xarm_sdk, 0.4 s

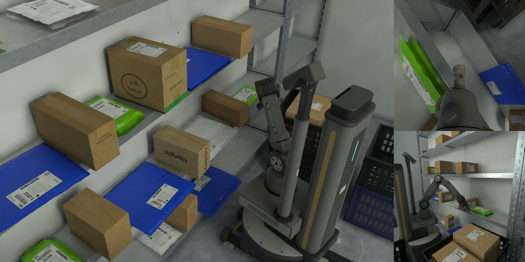R 472 -379 529, 40 -43 -81, -82 22 -52, 40. Base. Camera -602 1226 1781, 57 -56 -60, -70 -71 0
arm.set_servo_cartesian([472.3, -378.6, 528.8, -147.3, -15.4, -114.8])
arm.set_gripper_position(850)
base.move(0.0, 0.0, 0.0)

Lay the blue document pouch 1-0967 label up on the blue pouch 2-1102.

arm.set_servo_cartesian([472.4, -378.7, 528.6, -147.3, -15.3, -114.8])
base.move(-40.1, -7.7, 5.9)
